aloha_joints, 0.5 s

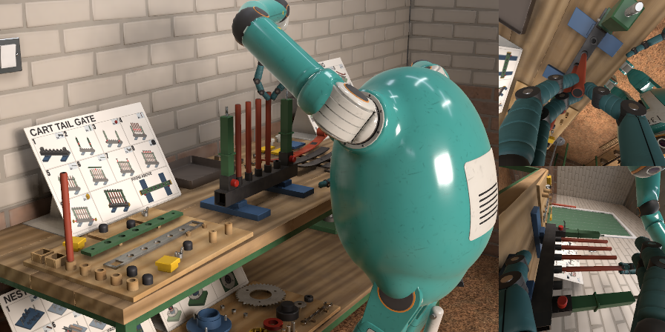R joints 69 81 -124 117 45 70 -10, 287 -174 962, 23 95 21, -23 -16 96, 126, tips 0 -75 146, 12 74 147, -12 74 147. L joints 129 25 -86 70 -60 92 -78, 434 -78 1154, 5 5 -100, -85 -52 -6, 1, tips 0 10 144, 12 -12 146, -12 -6 146. Torso joints 482. Base. Camera -721 1568 1523, 58 -77 -28, -80 -60 -1
[2.254, 0.430, -1.507, 1.223, -1.054, 1.613, -1.357, 0.01, 0.000, 0.010, 0.144, 0.012, -0.012, 0.146, -0.012, -0.006, 0.146, 1.211, 1.408, -2.166, 2.033, 0.786, 1.226, -0.182, 1.00, 0.000, -0.075, 0.146, 0.012, 0.074, 0.147, -0.012, 0.074, 0.147, 0.482, 0.000, 0.000, 0.000]

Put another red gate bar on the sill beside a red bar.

[2.240, 0.432, -1.512, 1.244, -1.064, 1.595, -1.346, 0.00, 0.000, -0.007, 0.136, 0.012, 0.009, 0.135, -0.012, 0.000, 0.143, 1.211, 1.407, -2.166, 2.033, 0.786, 1.226, -0.182, 1.00, 0.000, -0.075, 0.146, 0.012, 0.074, 0.147, -0.012, 0.074, 0.147, 0.482, 0.000, 0.000, 0.000]
